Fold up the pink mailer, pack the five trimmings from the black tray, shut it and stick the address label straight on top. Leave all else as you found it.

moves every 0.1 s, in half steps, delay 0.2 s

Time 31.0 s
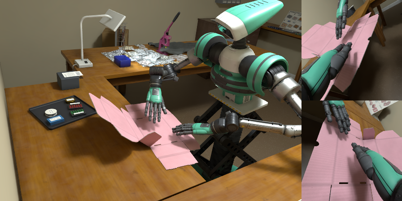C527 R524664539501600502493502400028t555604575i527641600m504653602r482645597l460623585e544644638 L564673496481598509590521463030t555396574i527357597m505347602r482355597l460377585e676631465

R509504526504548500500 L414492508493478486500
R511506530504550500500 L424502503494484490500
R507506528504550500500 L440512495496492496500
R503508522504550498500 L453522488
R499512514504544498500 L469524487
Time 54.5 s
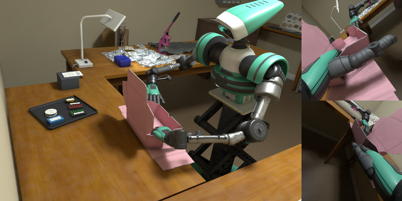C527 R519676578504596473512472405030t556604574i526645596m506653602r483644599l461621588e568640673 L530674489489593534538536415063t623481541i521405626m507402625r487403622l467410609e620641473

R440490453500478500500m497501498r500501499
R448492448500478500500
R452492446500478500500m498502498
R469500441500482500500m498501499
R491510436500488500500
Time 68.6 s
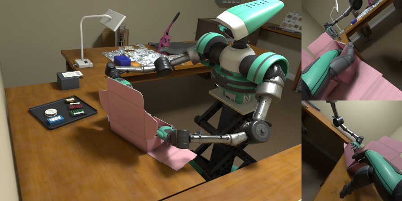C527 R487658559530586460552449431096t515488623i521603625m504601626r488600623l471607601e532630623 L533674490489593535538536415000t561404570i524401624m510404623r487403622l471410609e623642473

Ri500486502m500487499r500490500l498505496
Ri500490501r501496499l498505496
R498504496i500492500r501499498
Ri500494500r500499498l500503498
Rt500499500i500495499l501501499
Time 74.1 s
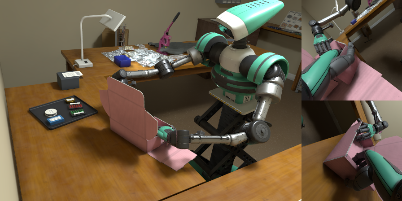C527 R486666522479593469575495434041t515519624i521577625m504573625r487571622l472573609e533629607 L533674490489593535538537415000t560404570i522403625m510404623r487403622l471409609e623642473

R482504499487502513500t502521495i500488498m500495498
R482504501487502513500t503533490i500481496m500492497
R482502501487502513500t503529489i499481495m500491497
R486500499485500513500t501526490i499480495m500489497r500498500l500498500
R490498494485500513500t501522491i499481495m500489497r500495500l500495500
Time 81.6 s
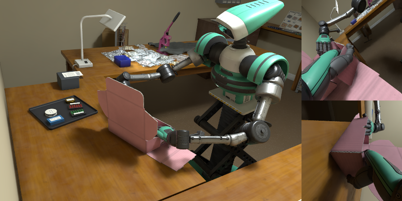C527 R479665521459575448574495433023t513532622i521571625m504570625r487568622l472567609e537638616 L533674490489593536538537415000t568408574i522403625m511402623r487403622l471409609e622642473

Lt504502499
Ri499496499 Lt496497498i498501500
Lt493495499i499501500
Lt495497500
Lt498499501
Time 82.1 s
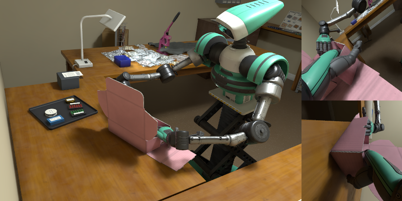C527 R479665521459575448574495433023t513532622i521570625m503569625r487568622l472567609e537638616 L533674490490593536538537415000t580416574i522403625m511402623r487403622l471408608e622642473

Ri500496500
Rm501499499
hold
Lt500499499
R496502500t502499502i500501500m500501501r501493499l500495500
R496500500502500498500m500502501
R496498500504500498500t501500501l500495500 Lt500499499
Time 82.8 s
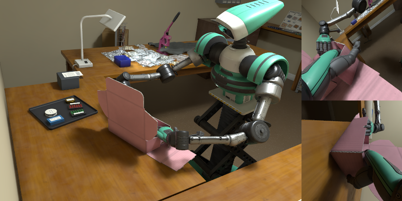C527 R479665521459575448574495433023t514531623i521570625m504569624r487567622l472566609e537638616 L533674490490593536538537415000t578414574i522403625m511402623r487403622l471408608e622642473

Rt500503500r500499499l500495500
Rt500504500i500501500l500495500
R496502500l501500500 Lt499501501
Rt500503500r500499500l501501500 Lt503506503
R494502500t500503500 Lt506509503
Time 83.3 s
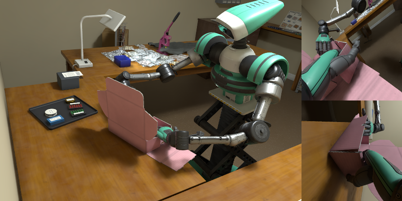C527 R479665521460576449575496434023t515534624i521573625m504571625r487566622l472561610e537637616 L533674490490593536538537415000t578414574i522403625m511402623r487403622l471408608e622642473

R496504500498500500500t500503500 Lt500503503
Rt500503500i500499500 Lt497498500
Rt500503500i500499500 Lt496495498
R496506500t500500499r500500499l500506500 Lt499495497
Rt501512495i500492499m500496499r500499499 Lt500496496
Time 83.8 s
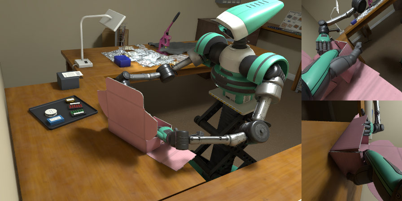C527 R479665521459576449575495434020t515537624i521573625m504571625r487567622l473562610e537638616 L533674490490593536538537415000t578417576i522403625m511402623r487403622l471408608e622642473

Rt503524489i499485497m500492498r501497499 Lt500497496
R498506500t505531484i499481495m500490497r501494498 Lt501499497
R500504498500500500500i500486495r501494498 Lt504505502
Rt505526487m500493498r500493498l500498499 Lt508510503
R506502496t505525487i500490497 Lt508510503
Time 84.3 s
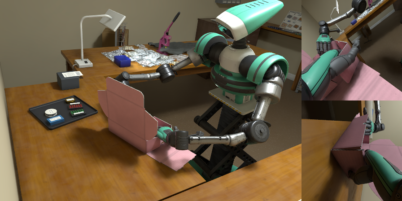C527 R478666522459575449574495433004t514545621i521564624m504565624r488565621l473568610e537638617 L532674490490593536538537415000t580414572i523404625m512403623r487403622l471408608e622642473

Lt506508503
Rl500499500 Lt494496503
Lt491492501
hold
Rl500499500 Lt496495498
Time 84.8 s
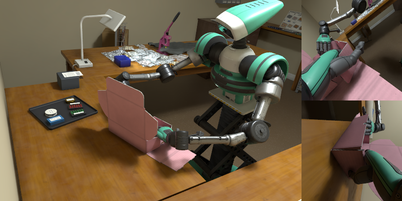C527 R478666522458575449574496433004t514545622i521563624m504565624r487565621l473566609e537638617 L532674490490593536538537415001t582419577i523403625m512403623r487403622l471408608e622642473

R504504496498500500500t505521490i499493498m501496499 Lt499497497
R504508496t505518492i500495499m501497499r501495499
R502512496498500500500t504515494i500496499 Lt500499498
R502518496498498500500t504513494i500497499m500498499
R502524498t504512495 Lt499502503
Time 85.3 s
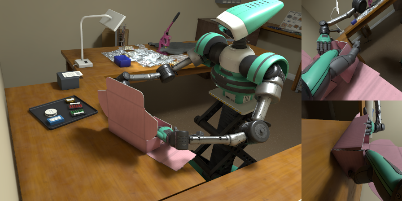C527 R478666522458574448574496433004t514545622i521564624m504565624r488565621l472566609e537638617 L533674490490593536538537415000t579414573i523403625m512402623r487403622l471408608e622641473

R502532496t504511495i500498499 Lt504507503
R500538496t504511496i500499500m500499500 Lt507510504
R500544496t503512495i500498499r500498500 Lt507510503
R500546496 Lt498500502
Lt495493498
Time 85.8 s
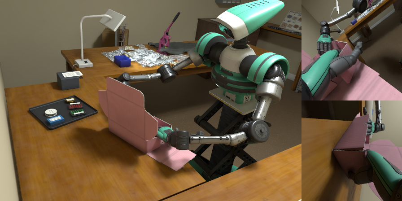C527 R478667522458574448574495433005t513543622i521564624m504565624r488564621l473566609e538639617 L533674490490593536538537415005t584423577i522403625m511402623r487403622l471408608e622641473

Rr500499499 Lt494490496
R498542496 Lt497492494
R494506496500500500500 L494506496500500498500t499495494
hold
Rt505512496i500497500 Lt503503501
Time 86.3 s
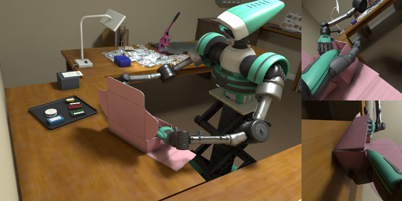C527 R478667522458576450573496432005t512544622i521564624m504565624r487565621l473566609e537638616 L533674490489592537539538416000t579413572i522404625m511403624r487403622l471408608e622642473

Rm500498499 Lt507508503
Lt500503504
R500514498i500496499m500497499 L502512498t501502502m500506500l501500500
R502532498494496500500 L508522498492502494500t498499502
R504546500t504512495 L512530499488502491500t498499502
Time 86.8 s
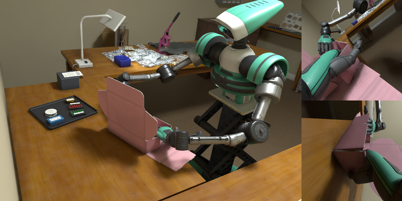C527 R478667521458575450573496432005t512544622i521564624m504565624r487566621l473566609e537638617 L532674490489592537538538416000t582417574i523405625m512405624r487403622l471408608e622642473

R504548500496496500500 L510530500m501508501l501499500
Rt505513495 Lt497499501i499503501
R500546500 Lt497500501i499504501
Lt498501501m501506501r501502500
R500542500 L504526500t499501501i499506501
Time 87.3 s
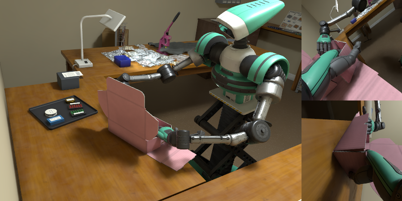C527 R478667521459575448573494432005t511543622i521563624m504564624r487565621l472566609e538639616 L533675489490593535539536415000t578416576i521402625m510400623r487403622l472409608e623641473

R500534500496498502500 L504514500496502494500t499500502r501503500
R498526500 L502502500496502496500t499499500r501504500
R498516500496498502500 L502490500496502498500t500498498r500501500l496500500
R498510500 L502482500496500498500t501498497i500504501m501503500
R502510504496500502500 L500486500t503503499i499502500
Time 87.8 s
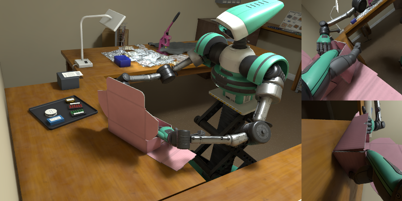C527 R478667521459576449573494432005t511544622i521563624m504565624r487566621l473566609e538639616 L534674489491593534539535415000t577416577i521405626m510404624r488405621l472409608e624642472

R498502500500500500500 L498504500500500500500t504505501i499501500l498498499
R498502498 Lt504505501
Lt504505501
Rt504512495 L500500500t504505501l499497499
Lt504505501
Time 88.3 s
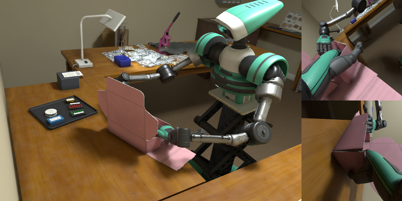C527 R477667521459576450573494432005t512544622i521564624m504565625r487566621l473567609e537639616 L534673489491594534539535415000t582420577i521407626m510404623r488404621l468412610e624642472

R504502500 Lt504505501
R516504509498506500500 L502496500500498502500t504505500l499497499
R531506523496512500500 L504490500t504505500
R539504530496516500500 L504490500498496504500t503504500
R537504530498516500500 L504496500496496504500
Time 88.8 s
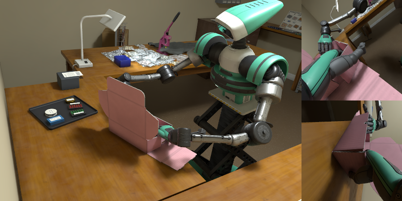C527 R481667523456575451570494429005t512544622i521564624m504565625r487566621l473567609e540642621 L534672489490594534540535415008t588428578i521408626m510404623r488404621l467410609e625642472

R537504528498516500500 L504500500496496502500
R537504528498516500500 L504500500498494502500
R539504530498516500500 L504500502498494504500
R541504528498516500500 L504500502498496504500
R539504524498516500500 L502502504498496502500
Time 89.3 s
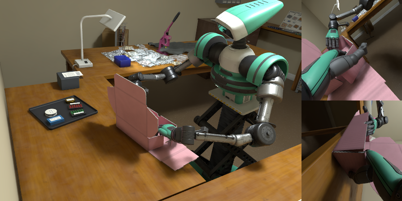C527 R490667532449575458558493419005t512544622i521564624m504565625r487566621l473567609e546647636 L535671489485594530542534416010t589431578i521408626m510404623r488404621l467410609e629643471

R535504520500514500500 L502500504498496502500
R529504517500512500500t503512496 L500500502498498502500
R525504515498510500500 L500500502498498502500
R519504511 L500502504
R514502507498504500500t504513495i500496499m500497499 L502502502t501501500
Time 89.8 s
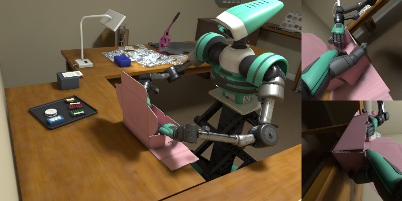C527 R498667537445575464548493412005t511544623i521564624m504565625r487566621l473567609e552649644 L535671490482594528544533417010t590431578i521408626m510404623r488404621l467410609e632644471

R508504504 L500510500t503504500
L500520500t504505499
L500526500t504505499
L500524500t500500501
L500522502t497496501
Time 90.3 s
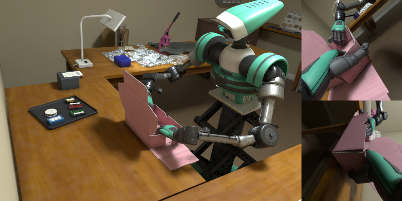C527 R500667538444575465546493412005t511544623i521563624m504565625r487566621l473567609e553649646 L535674490481594529544534417016t594436577i521406626m510404623r488404621l467410609e632645472

R500504500500500500500 L498520504i499502500
hold
hold
R496502494500494498500t503510496i500497499r500498500l500499500 L498522504499498488500t498494496
R494500490502490494500t501504499i500499500m500499500r500499500 L498524504503498482500
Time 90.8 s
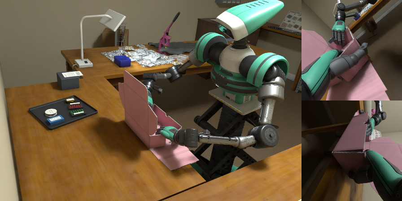C527 R500667538444575465546493411005t511544623i521563624m504565625r487566621l473567609e553649646 L536674490480593530544536417014t591432578i521404625m510403623r488404621l467410609e632645472

R494500490t499500500i500501500m500501500r500501500l500501500 L498524504501500484500t498498500
R496500490t500499500i500502500m500502500r500502500l500502500 Lt501502500
R491500488500496496500t500499499i500502500m500503500r500503500l500503500 Lt503505499i500502501
R489496486502492492500t500499499i500503500m500503500r500503500l500503500 Lt505507499
R494476494499492476500t500496499i500506500m500505500r500505500l500505500 Lt502504499
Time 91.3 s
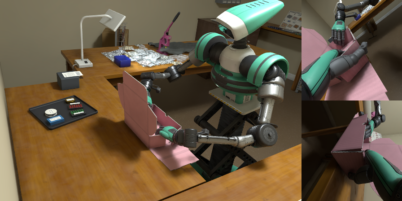C527 R499666537448577464550493414011t512539624i521565624m504566625r487568622l473568609e551648643 L536674490484593532546536419013t592432575i520405625m509403623r488404621l467410609e631645472

R500456504496494462500t501483500i500512501m500511500r500510500l500510500 Lt496495500
R505446512494494456500t503475500i500515501m500514501r500512500l500511500
R505450514494494454500t503480501i500511501m500509501
R501458514492496454500t502492500i500504500m500503500r500503500l500502500
R497464514490496454500i500499500m500498500r500498500
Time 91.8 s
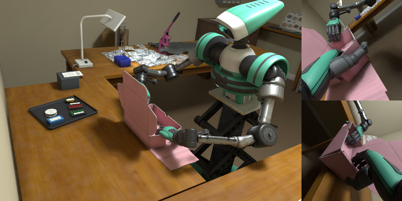C527 R502656538477588458550474418049t514516624i521581625m504581625r487581622l473581609e545645639 L536674490484593532546536419013t591431575i521404625m510402623r488404621l467410609e631645472

R495466514488496456500t500501500i500497500m500497500 Lt497496500
R489468517486498459500i500497500 Lt498499501
R470476535482508465500 Lt501501500
R446484554481518475500 Lt503504499
R437492565479524479500 Lt505506499
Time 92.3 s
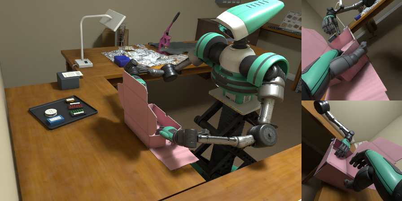C527 R501647544510584446535447423047t515516624i521578625m504578625r487579622l473581609e544644637 L536674490484593532546536419013t591430575i521404625m510402623r488404621l467410609e631645472

R437494561479526481500 Lt503504499
R430494539481526485500
R422494509483528489500
R415496476488530495500 L498526502
R414500450492532498500
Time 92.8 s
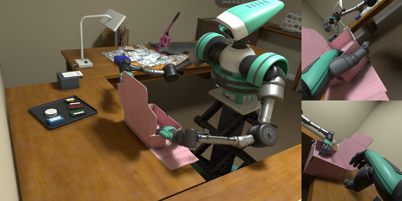C527 R483643556507571430508429430047t515515624i521578625m504578625r487579622l473581609e547646640 L536674490484593532546536419017t595435574i521404625m510403623r488404621l467410609e631645472

R437502431494528500500
R473502427496520500500e496506466
R516504447e514518495
R547506474e529526521
R566506501500496502500
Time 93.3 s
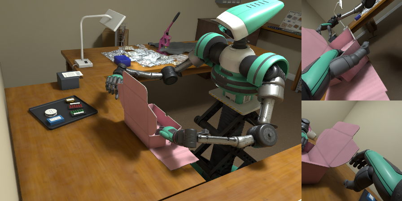C527 R472643541494566426494425434047t515516624i521578625m504578625r487579622l473581609e545647631 L535674490484593532546536419017t595435574i521404625m510402623r488404621l467410609e631645472

R573504513500492502500
R572504497500490500500
R567502477502492500500
R556502461502494500500
R546504454
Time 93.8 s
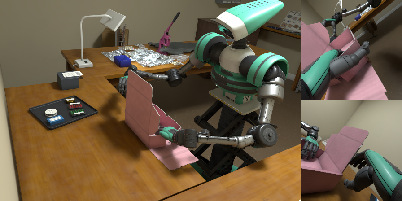C527 R490643541497566425497425434046t515516624i520576625m504578625r487579622l473581609e554653639 L536674490484593532546536419018t595435574i521404625m510402623r488404621l467410609e631645472

R538504448i501503501
R528506445
R513510443500502500500
R501514442i500499499
R497516442500504500500
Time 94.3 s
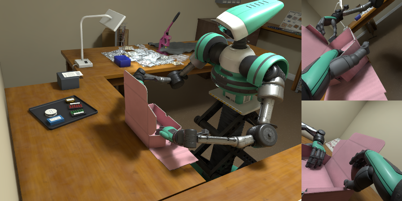C527 R500644528497566425498425434047t515515624i521579626m504577625r487577621l473581609e556656635 L535674490484593532546536419018t595435574i521404625m510402623r488404621l467410609e631645472

R496514448
R497510468l499501500
R496504494
R490496534500496500500l498501500
R483486569500492500500
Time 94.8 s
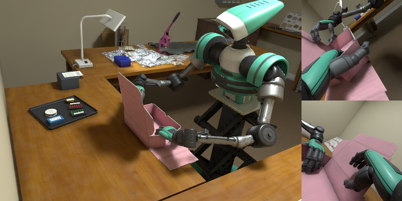C527 R500646519496566425497425434047t515515624i521577625m504578625r487578622l474580609e555656628 L535674490484593532546536419018t595435574i521404625m510402623r488404621l467410609e631645472

R476482585500490498500
R470484585502488498500
R462492584502486498500
R457496576500486500500e477476523
R468500547500490500500l501500500
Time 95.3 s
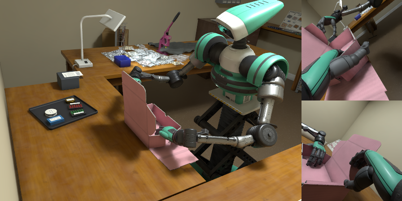C527 R495642539503566425503425434047t515515624i521577625m504578625r487578622l472580609e553653637 L535674490484593532546536419018t595435574i521404625m510402623r488404621l467410609e631645472

hold
hold
hold
hold
R514500505516504499500t500497500i500504500m500504500r500504500l500504500 L504498504
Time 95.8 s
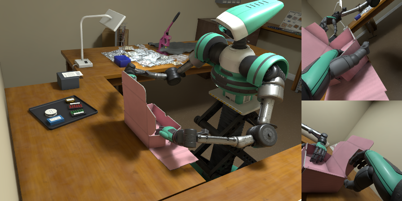C527 R491642545506566425506425434047t515515624i521577625m504578625r487578622l473581609e551651639 L535674490484593532546536419018t595435574i521403625m510402623r488404621l467410609e631645472

R533498513530508499500t500491500i500510500m500509500r500509500l500509500 L506468508
R545494518536508500500t500486500i500514500m500514500r500514500l499512498 L506438510500496496500t493490499
R551492518536508500500t500483500i500514501m500517500r500516500l499513496 L506420508498490502500
R500498500498500500500i500511500r500512500 L502502500500500500500
Lt497496500
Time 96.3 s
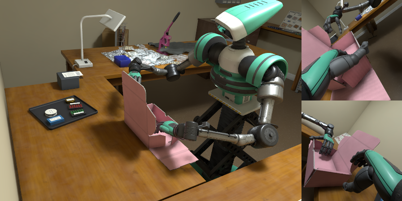C527 R499641549502583444501444417075t515502624i521592625m504592626r487593622l473592608e551645651 L536663491485594530549534420008t590428573i521407626m510404623r488404621l467410609e633643470

L496528498
Rl500502499 Lt501502501
Lt507509499
R504498502 L502498502t508510499
R528498505518504501500 L504462500498492502500t502503500
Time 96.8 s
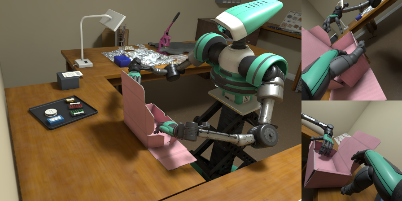C527 R496641548503578438502437422088t515495624i521598625m504599625r487599622l472598606e551647648 L536668491486594531548534419008t590428573i521407626m510404623r488404621l467410609e632644471

R564494507544510502500 L508410498496482506500t497496501
R574494495552514502500 L527418471494480504500t495494501
R557498473544514498500 L549472438494484500500t496495501
R540504446536514496500 L556512413496488496500t497497500
R535506428534516496500 L556520405496490496500t498498500
